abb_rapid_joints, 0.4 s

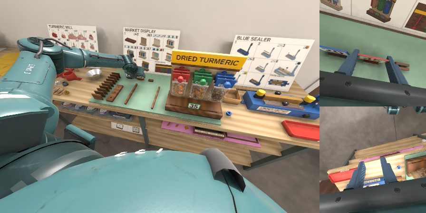R joints 130 70 -96 108 -66 115 32, 357 -346 332, 0 0 -100, -18 98 0, 34. L joints 95 55 -122 76 65 -34 55, 638 439 49, 63 14 -77, 22 -98 0, 59. Torso joints 351. Base. Head 25 49. Camera 100 33 476, 59 27 -76, 42 -91 0
T_ROB_R: MoveAbsJ [130.2,70.1,-96.4,107.9,-66.0,114.9,31.9], vmax, fine, tool0;
T_ROB_R: g_MoveTo 33.8;
T_ROB_L: MoveAbsJ [95.3,54.9,-121.6,75.7,65.0,-33.9,54.5], vmax, fine, tool0;
T_ROB_L: g_MoveTo 59.1;
Set_torso [351.4];
Set_base [0.0,0.0,0.0];
Set_head [24.8,49.1];

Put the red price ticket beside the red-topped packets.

T_ROB_R: MoveAbsJ [130.1,70.2,-96.5,108.1,-66.1,114.8,31.9], vmax, fine, tool0;
T_ROB_L: MoveAbsJ [100.8,60.2,-120.5,93.0,55.7,-44.4,65.6], vmax, fine, tool0;
T_ROB_L: g_MoveTo 51.0;
Set_torso [352.5];
Set_base [0.2,0.1,0.0];
Set_head [25.0,49.1];
